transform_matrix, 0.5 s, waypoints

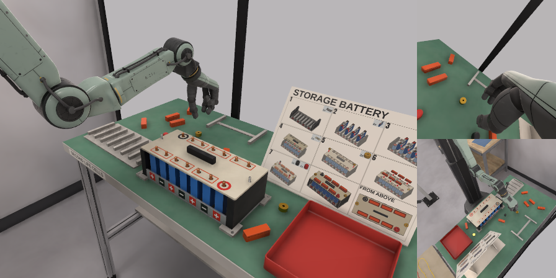R 702 30 997, -1 0 -100, 99 11 -1, 38, tips 19 28 149, 30 85 150, 8 84 150, -14 49 79. Base. Camera 70 -658 1414, 61 62 -49, 72 -69 2
matrix: -0.113 0.994 -0.005 0.702 0.994 0.113 -0.004 0.030 -0.003 -0.006 -1.000 0.997; gripper: 0.038; thumb: 0.019 0.028 0.149; index: 0.030 0.085 0.150; middle: 0.008 0.084 0.150; ring: -0.014 0.049 0.079
base: 0.000 0.000 0.000

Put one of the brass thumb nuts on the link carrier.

matrix: -0.113 0.994 0.000 0.739 0.994 0.113 0.002 0.071 0.002 0.000 -1.000 0.915; thumb: 0.019 0.027 0.149; index: 0.030 0.084 0.150; ring: -0.014 0.048 0.079
